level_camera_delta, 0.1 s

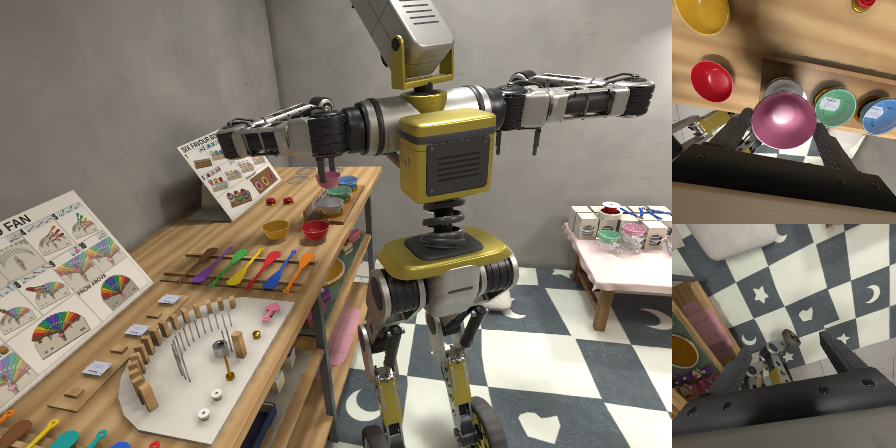R 539 386 1250, 0 100 0, 92 0 -39, 95. L -63 401 1228, 0 100 0, 31 1 95, 85. Base. Camera 552, -4 43 90, 100 9 0

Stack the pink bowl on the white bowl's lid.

L499506499500500500494 B500500500
